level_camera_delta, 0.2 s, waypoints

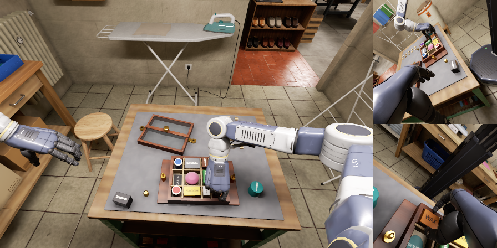R 116 628 254, 0 100 0, -4 0 -100, 22, tips 16 22 125, 17 73 125, 7 45 62, -10 43 56, -22 42 51. L -396 487 283, 0 100 0, -100 0 -6, 96, tips 15 12 123, 21 -106 124, 4 -106 125, -13 -107 122, -28 -104 102. Base. Camera 698, 0 74 67, 100 0 0

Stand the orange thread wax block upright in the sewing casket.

R510470500500500500499t500498500i499499500m500499505r500500503l500499501 L500500500500499500500 B500500500
